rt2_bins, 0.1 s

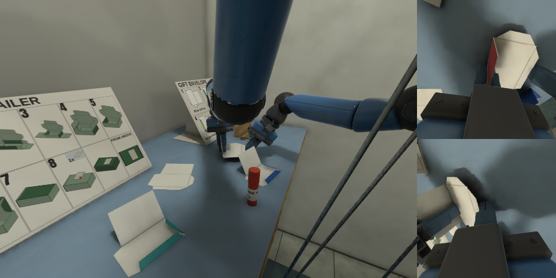R 517 17 16, 22 50 -84, -34 -77 -55, 0. L 545 103 31, -4 -9 -100, -40 -91 10, 4. Base. Camera -87 327 321, 90 -24 -35, -26 -96 -2

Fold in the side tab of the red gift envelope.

0 128 128 128 128 128 128 241 128 128 124 133 125 128 255 128 128 128
